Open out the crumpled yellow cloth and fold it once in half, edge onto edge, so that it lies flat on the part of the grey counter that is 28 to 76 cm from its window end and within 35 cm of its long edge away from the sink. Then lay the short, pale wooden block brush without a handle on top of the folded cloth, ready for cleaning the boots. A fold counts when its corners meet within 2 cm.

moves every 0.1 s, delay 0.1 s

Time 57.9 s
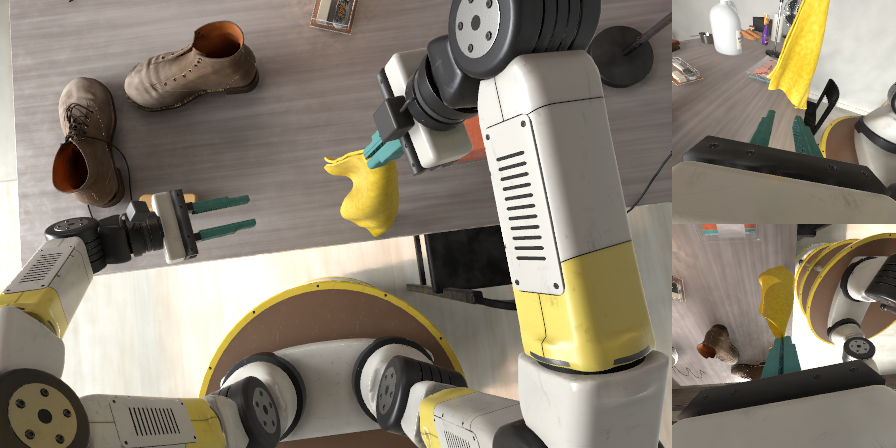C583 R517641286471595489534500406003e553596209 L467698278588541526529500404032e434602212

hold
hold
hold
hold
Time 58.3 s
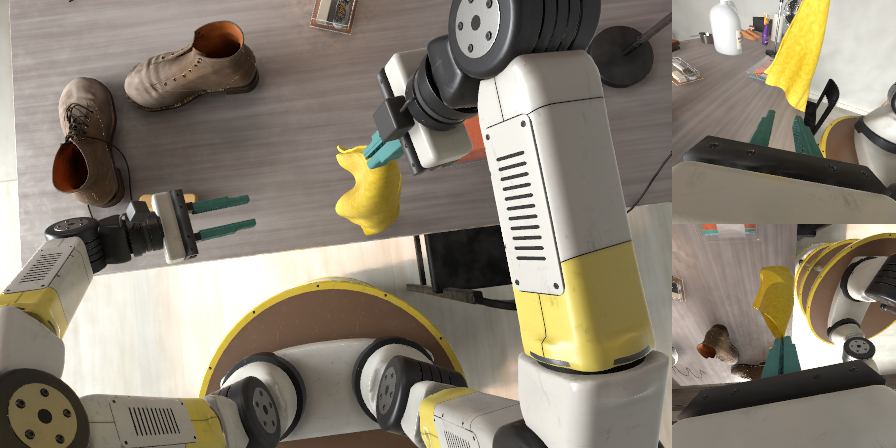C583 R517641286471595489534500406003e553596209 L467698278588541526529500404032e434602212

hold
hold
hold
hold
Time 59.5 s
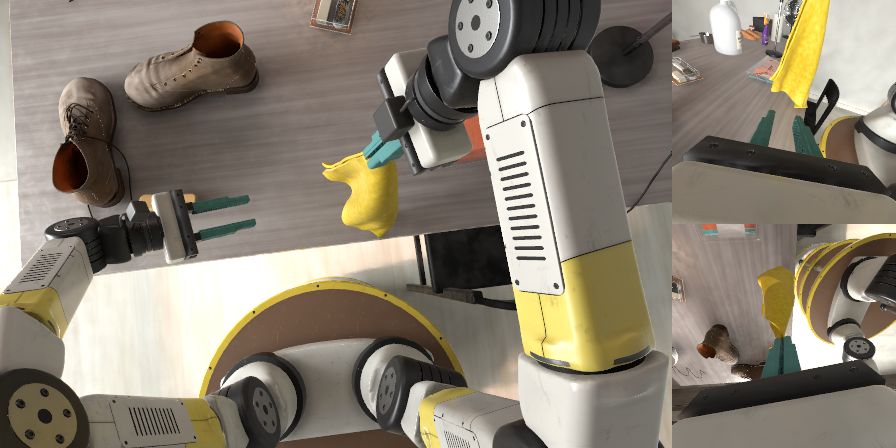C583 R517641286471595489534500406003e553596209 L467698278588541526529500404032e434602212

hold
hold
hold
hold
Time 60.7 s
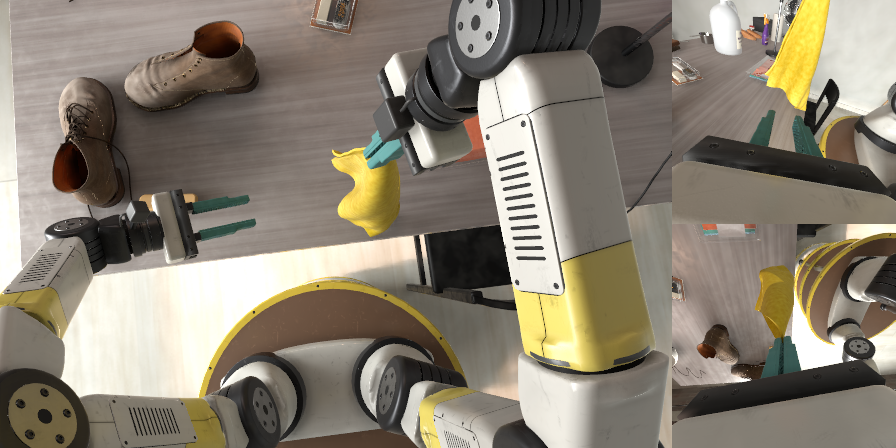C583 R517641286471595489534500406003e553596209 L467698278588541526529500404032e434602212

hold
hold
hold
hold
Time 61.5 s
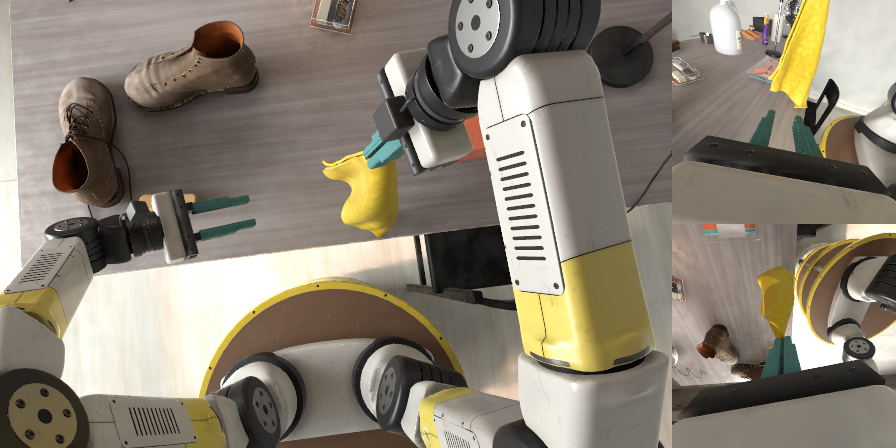C583 R517641286471595489534500406003e553596209 L467698278588541526529500404032e434602212

hold
hold
hold
hold
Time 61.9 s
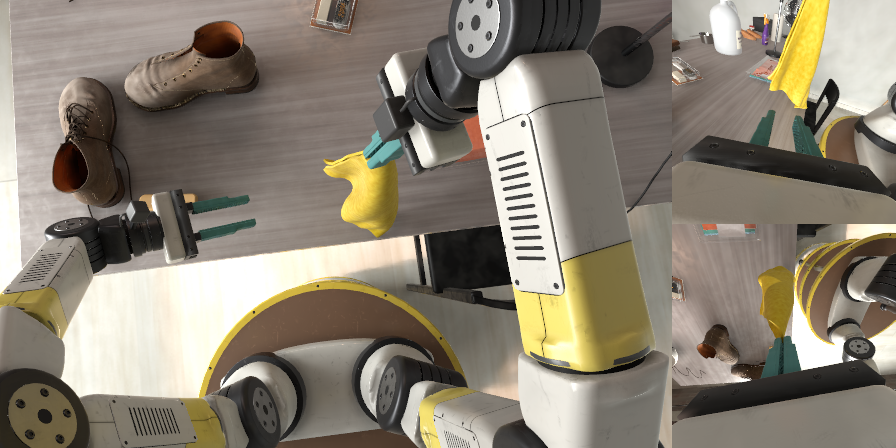C583 R517641286471595489534500406003e553596209 L467698278588541526529500404032e434602212

hold
hold
hold
hold
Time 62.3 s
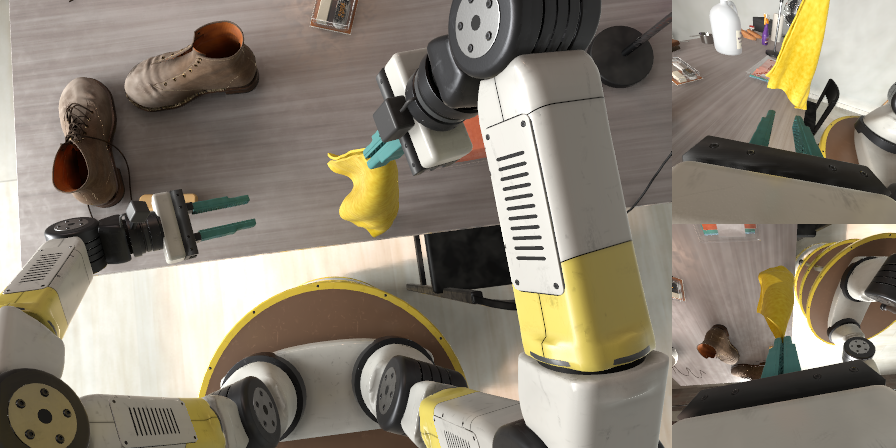C583 R517641286471595489534500406003e553596209 L467698278588541526529500404032e434602212

hold
hold
hold
hold
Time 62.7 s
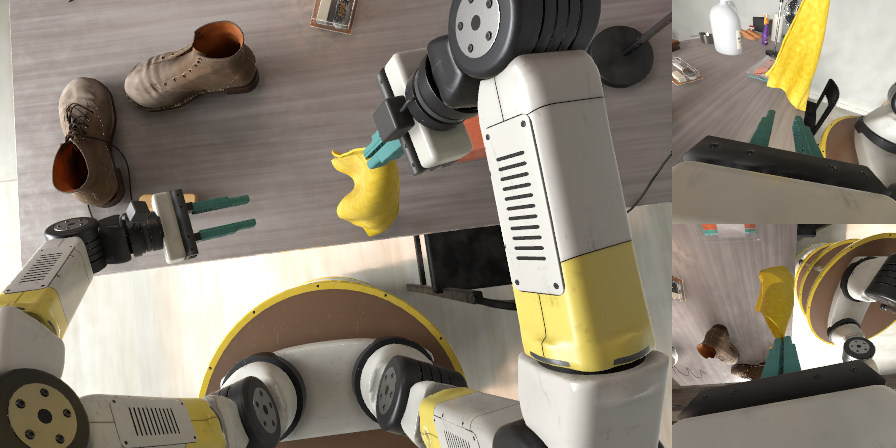C583 R517641286471595489534500406003e553596209 L467698278588541526529500404032e434602212

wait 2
R501499499500498500500 L503501501500501500500
R501499499500495500500 L506502503499503499500
R500500499500491500500 L509503507498506497500
R500500498500488500500 L512505510497509496500
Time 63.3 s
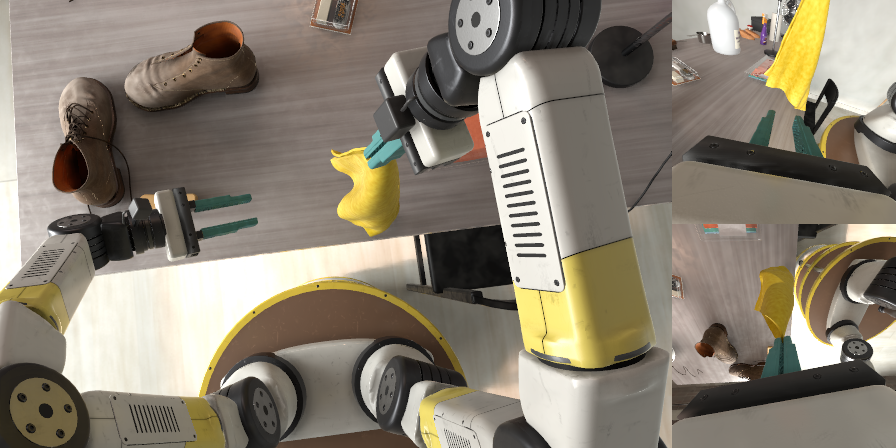C583 R517641286471595488539500408003e554597211 L469699279589540523526498403032e433604216

R500500498500487500500 L514506511497510496500
R501499499500486500500 L514505511497510496500
R501499498500486500500 L514505511497509495500
R500500498500486500500 L514506511497509495500
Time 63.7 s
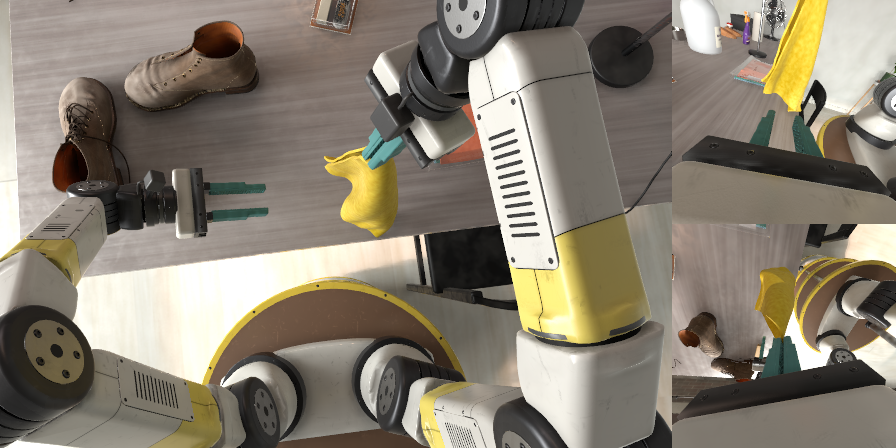C583 R517641286474595482557500418003e554597215 L474702284594535507510492401032e431610230

R500499498500486500500 L514506511498510495500
R500499498500486500500 L514506511498510496500
R501499498500486500500 L513506512497509496500
R501499499500487500500 L513505511497509495500
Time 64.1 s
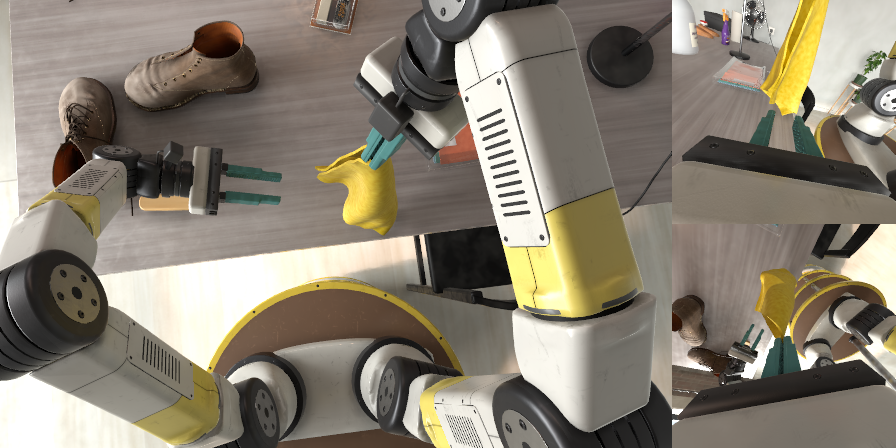C583 R517641286479595477573500432003e554598219 L480705290596528491494488401032e430619243

R501500499500491500500 L513505511497510495500
R501500498500494500500 L512505510497509496500
R500499498 L510503507498506497500
L506502505499504498500
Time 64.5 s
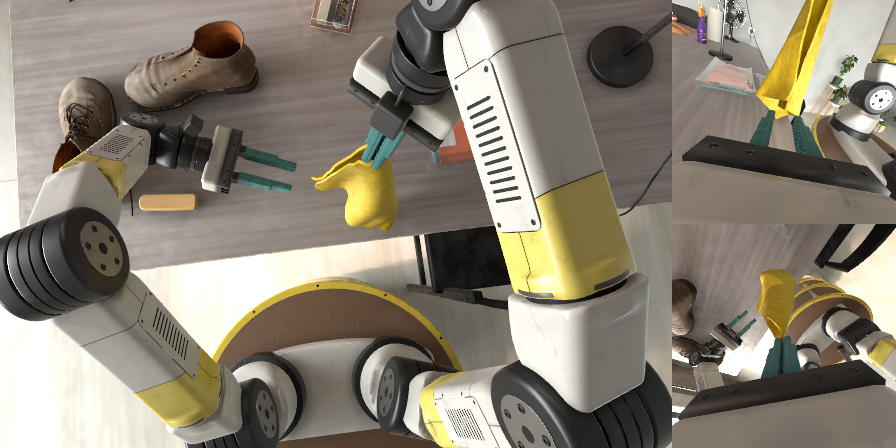C583 R517641286482595474581500442003e554599221 L486707295595521477480484403032e431627254

hold
hold
hold
hold
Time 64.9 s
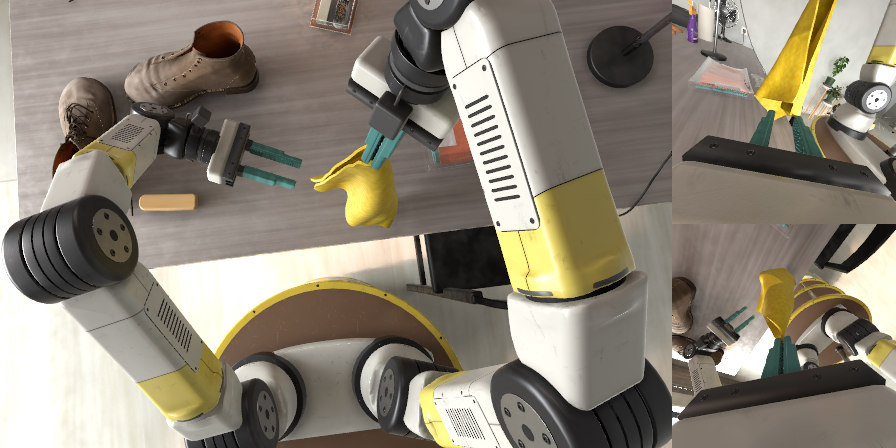C583 R517641286482595474581500442003e554599222 L487708296595519474477484404032e431629255

hold
hold
hold
hold
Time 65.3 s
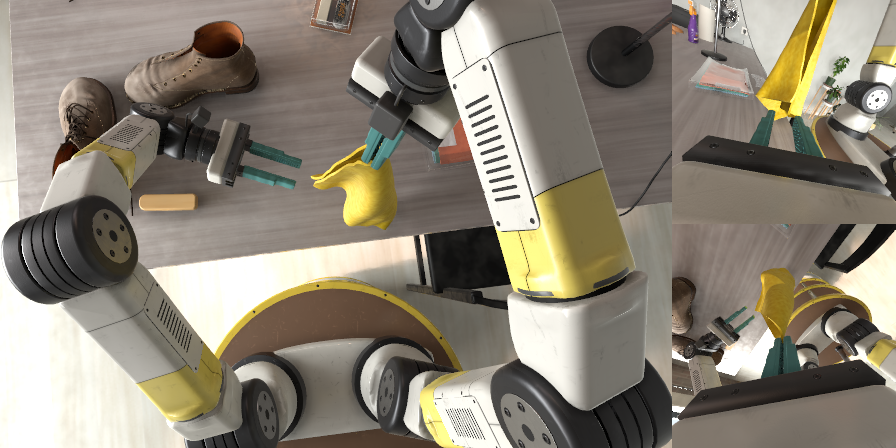C583 R517641286482595474581500442003e554599222 L487708296595519474477484404032e431629255

hold
hold
hold
hold
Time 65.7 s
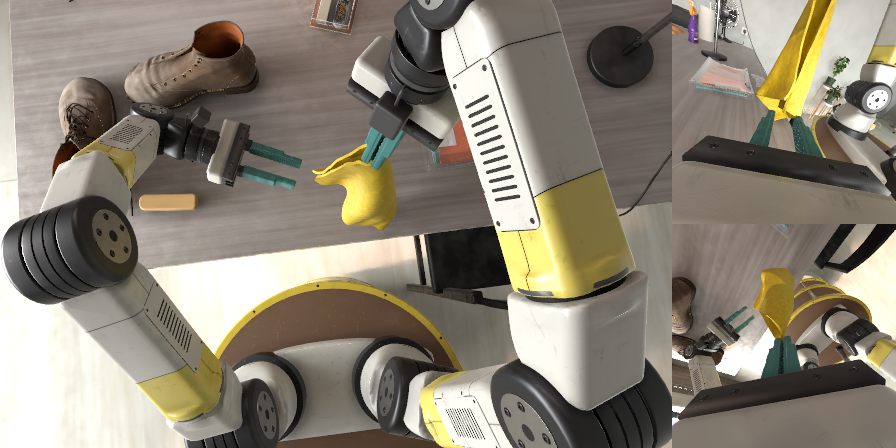C583 R517641286482595474581500442003e554599222 L487708296595519474477484404032e431629255

hold
hold
hold
L503500499
L506500499
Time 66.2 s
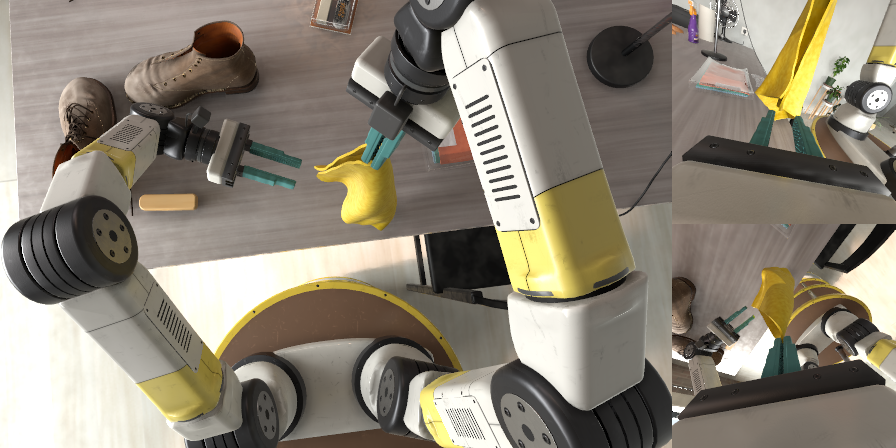C583 R517641286482595474581500442003e554599222 L487708296595519474477484404032e431629255

L511501498
L515501497500500500497
L517501497
L517502496
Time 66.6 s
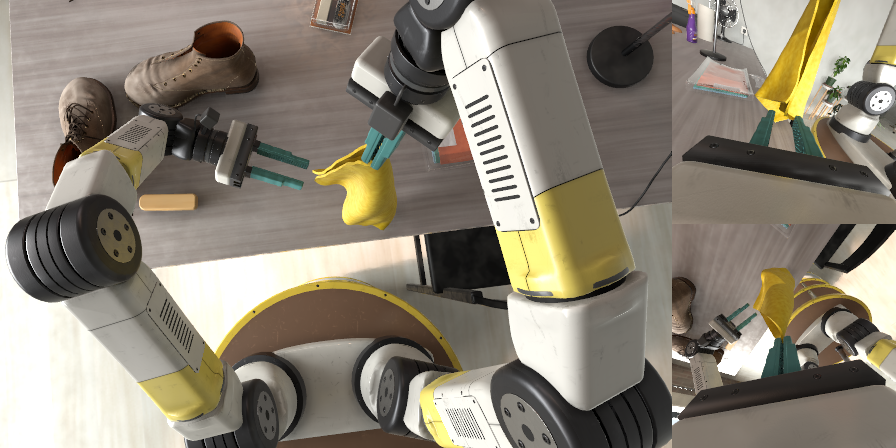C583 R517641286482595474581500442003e554599222 L492708296595519474477484404032e433628256

L517503495
L517503494
L513502496
L508501497
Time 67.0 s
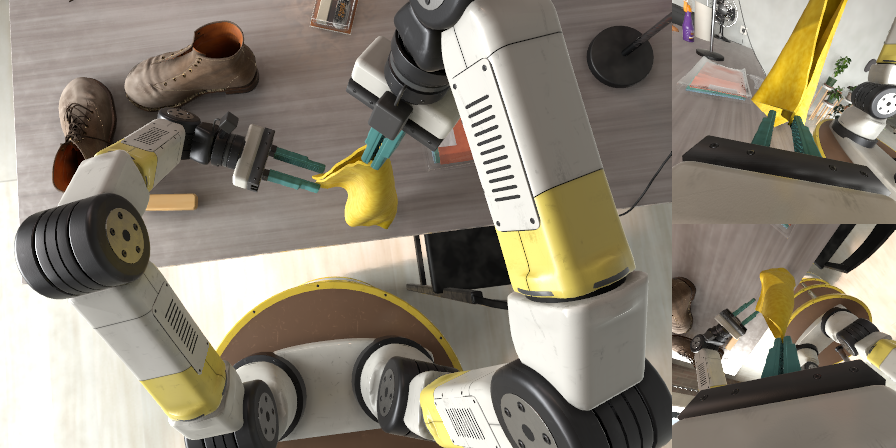C583 R517641286482595474581500442003e554599222 L499710294595519474477484404029e436628256

L504500497
hold
hold
L500500499500500500471
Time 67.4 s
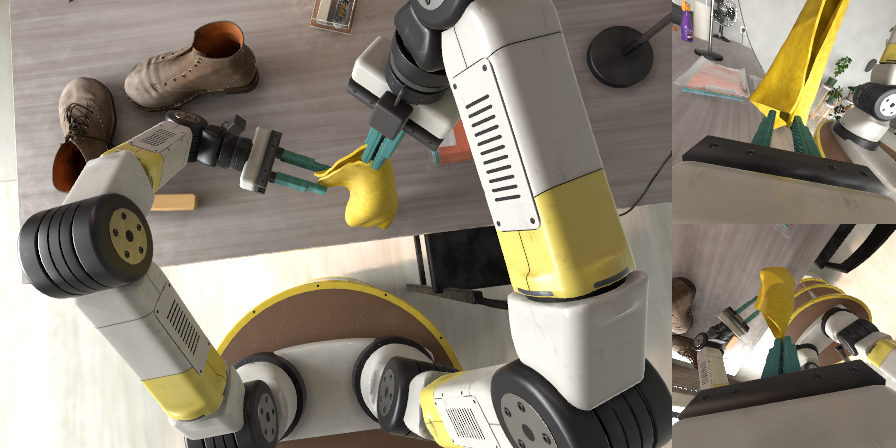C583 R517641286482595474581500442003e554599222 L501710293595519474477484404029e436628256

hold
hold
hold
hold
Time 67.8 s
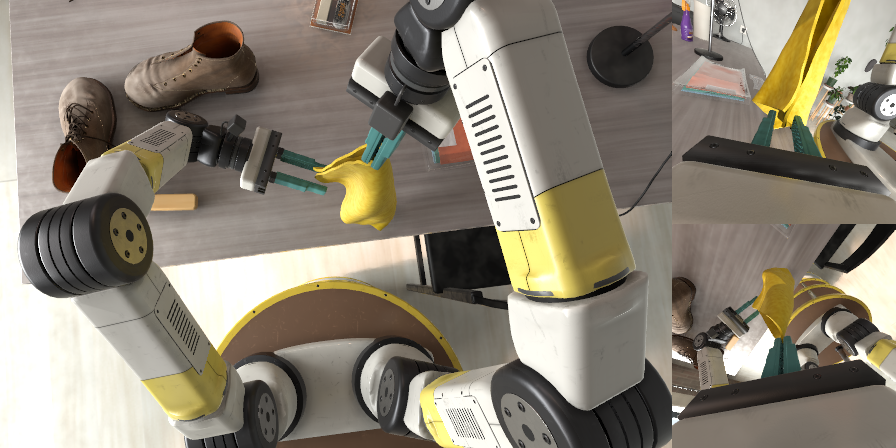C583 R517641286482595474581500442003e554599222 L501710293595519474477484404027e436628256

hold
hold
hold
hold
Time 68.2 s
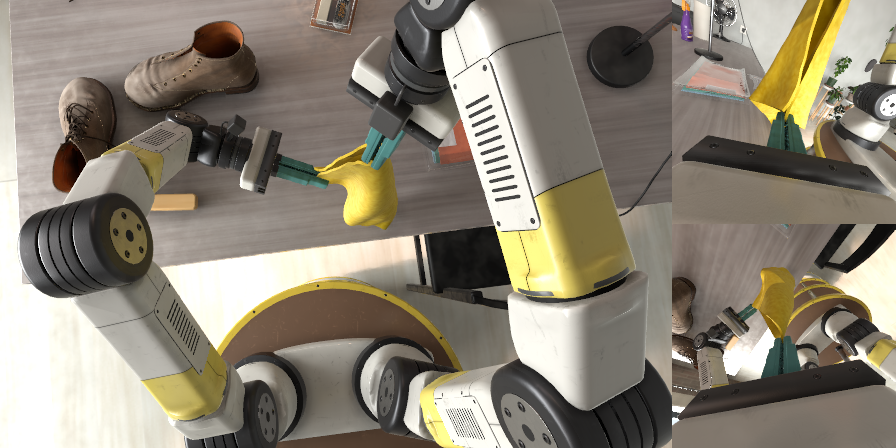C583 R517641286482595474581500442003e554599222 L501710293595519474477484404003e436628256

hold
hold
hold
hold
